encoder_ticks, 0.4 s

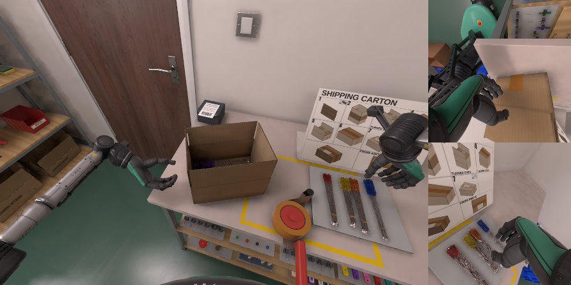R joints 89 85 -107 111 -128 87 -55, 386 -485 984, 7 6 -100, -1 -100 -6, 30, tips 15 24 124, 21 69 125, 4 69 125, -13 69 121, -27 71 110. L joints 24 37 -28 75 -79 88 -56, 442 143 928, 16 -99 -3, 54 6 84, 36, tips 15 -21 124, 21 -72 125, 4 -72 125, -12 -73 122, -28 -74 109. Torso joints 375. Base. Head 0 45. Camera 91 0 1434, 69 0 -72, 0 -100 0
3062,3013,828,3313,588,3042,1428,30,15,24,124,21,69,125,4,69,125,-13,69,121,-27,71,110,2323,2469,1733,2902,1144,3052,1411,36,15,-21,124,21,-72,125,4,-72,125,-12,-73,122,-28,-74,109,375,0,0,2048,2048,2560

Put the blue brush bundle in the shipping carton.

3027,2981,783,3211,572,3013,1552,30,15,24,124,21,69,126,4,68,125,-13,69,121,-27,71,110,2322,2470,1733,2904,1144,3052,1413,36,15,-21,124,21,-72,125,4,-72,125,-12,-73,122,-28,-74,109,374,0,0,2048,2048,2560
